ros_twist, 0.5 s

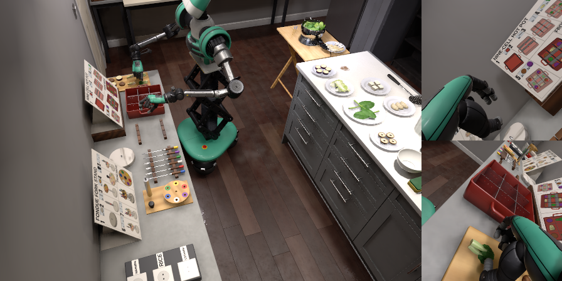R 428 -202 53, -1 0 -100, 24 97 0, 26, tips 16 19 106, 16 75 108, 6 44 74, -10 40 66, -21 39 60. L 541 348 234, 67 0 -74, -70 34 -63, 31, tips 15 -24 124, 23 -70 125, 6 -70 125, -10 -40 66, -22 -38 59. Base. Camera 768 1719 1435, -29 -61 -74, -90 43 0

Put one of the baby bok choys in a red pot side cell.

right_twist: {linear: {x: -0.013, y: 0.008, z: -0.079}, angular: {x: -0.02, y: 0.00, z: -0.19}}
right_gripper: {position: 0.021}
right_thumb: {thumb_x: 0.000, thumb_y: 0.004, thumb_z: 0.000}
right_index: {index_x: 0.001, index_y: -0.009, index_z: -0.002}
right_middle: {middle_x: 0.000, middle_y: 0.002, middle_z: -0.005}
right_ring: {ring_x: 0.000, ring_y: 0.000, ring_z: -0.005}
right_little: {little_x: 0.002, little_y: 0.000, little_z: -0.005}
left_twist: {linear: {x: 0.000, y: 0.000, z: 0.000}, angular: {x: 0.00, y: 0.00, z: 0.00}}
left_gripper: {position: 0.031}
left_thumb: {thumb_x: 0.000, thumb_y: 0.000, thumb_z: 0.000}
left_index: {index_x: 0.000, index_y: 0.000, index_z: 0.000}
left_middle: {middle_x: 0.000, middle_y: 0.000, middle_z: 0.000}
left_ring: {ring_x: 0.000, ring_y: 0.000, ring_z: 0.000}
left_little: {little_x: 0.000, little_y: 0.000, little_z: 0.000}
cmd_vel: {linear: {x: 0.000, y: 0.000}, angular: {z: 0.000}}
